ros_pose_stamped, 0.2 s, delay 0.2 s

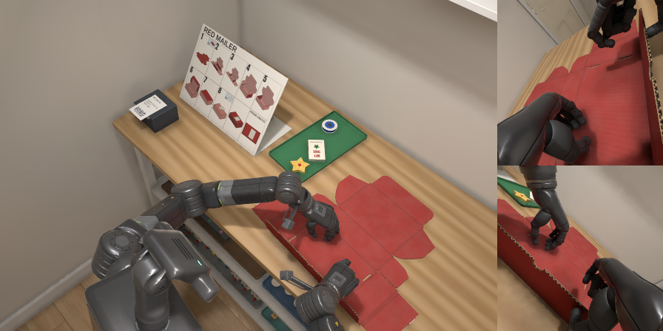R 517 -85 857, 25 7 -97, 93 25 26, 28, tips 16 17 107, 16 76 107, 6 44 74, -10 40 66, -21 39 60. L 598 66 818, 3 -3 -100, -64 77 -4, 20, tips 15 -30 124, 21 -65 125, 4 -65 125, -12 -65 122, -28 -67 110. Base. Camera 15 -392 2045, 36 51 -78, 81 -58 -1
right_pose: {position: {x: 0.5169, y: -0.0848, z: 0.8568}, orientation: {x: 0.603, y: 0.787, z: 0.103, w: 0.080}}
right_gripper: {position: 0.0279}
right_thumb: {thumb_x: 0.0161, thumb_y: 0.0169, thumb_z: 0.1065}
right_index: {index_x: 0.0162, index_y: 0.0759, index_z: 0.1070}
right_middle: {middle_x: 0.0060, middle_y: 0.0437, middle_z: 0.0740}
right_ring: {ring_x: -0.0096, ring_y: 0.0402, ring_z: 0.0657}
right_little: {little_x: -0.0212, little_y: 0.0389, little_z: 0.0596}
left_pose: {position: {x: 0.5980, y: 0.0663, z: 0.8177}, orientation: {x: -0.342, y: 0.939, z: -0.018, w: 0.010}}
left_gripper: {position: 0.0195}
left_thumb: {thumb_x: 0.0151, thumb_y: -0.0301, thumb_z: 0.1236}
left_index: {index_x: 0.0210, index_y: -0.0646, index_z: 0.1250}
left_middle: {middle_x: 0.0041, middle_y: -0.0647, middle_z: 0.1253}
left_ring: {ring_x: -0.0124, ring_y: -0.0652, ring_z: 0.1217}
left_little: {little_x: -0.0275, little_y: -0.0666, little_z: 0.1095}
base: {forward: 0.0000, left: 0.0000, turn_left: 0.000}

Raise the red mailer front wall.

right_pose: {position: {x: 0.5485, y: -0.0797, z: 0.8534}, orientation: {x: 0.606, y: 0.793, z: 0.046, w: 0.040}}
right_gripper: {position: 0.0276}
right_thumb: {thumb_x: 0.0161, thumb_y: 0.0178, thumb_z: 0.1066}
right_index: {index_x: 0.0160, index_y: 0.0760, index_z: 0.1071}
right_middle: {middle_x: 0.0059, middle_y: 0.0437, middle_z: 0.0744}
right_little: {little_x: -0.0207, little_y: 0.0389, little_z: 0.0593}
left_pose: {position: {x: 0.5946, y: 0.0693, z: 0.7984}, orientation: {x: -0.343, y: 0.939, z: -0.014, w: 0.005}}
left_gripper: {position: 0.0372}
left_thumb: {thumb_x: 0.0175, thumb_y: -0.0125, thumb_z: 0.1268}
left_index: {index_x: 0.0210, index_y: -0.0647, index_z: 0.1250}
left_middle: {middle_x: 0.0041, middle_y: -0.0641, middle_z: 0.1254}
left_ring: {ring_x: -0.0125, ring_y: -0.0651, ring_z: 0.1217}
left_little: {little_x: -0.0275, little_y: -0.0665, little_z: 0.1095}
